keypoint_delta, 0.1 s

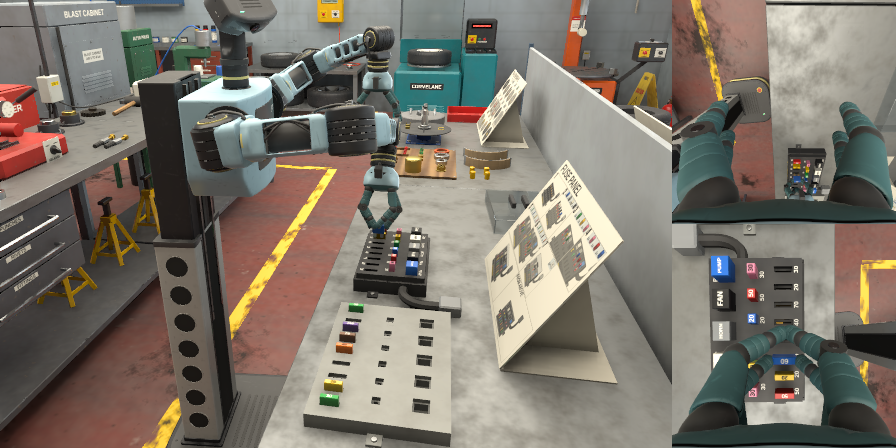R 95 508 1155, -9 90 -43, -98 -1 19, 0, tips 19 -3 130, 19 6 132, -19 19 130, -19 -19 130. L 116 345 1555, 0 100 0, 98 0 -19, 112, tips 19 66 131, 19 -66 131, -19 -66 131, -19 66 131. Base. Camera 1473, 0 40 92, 100 1 0

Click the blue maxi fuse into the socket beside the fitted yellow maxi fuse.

R500516504502501503502501503t500527481i500459464m500460475r500540474 L500500499 B500500500
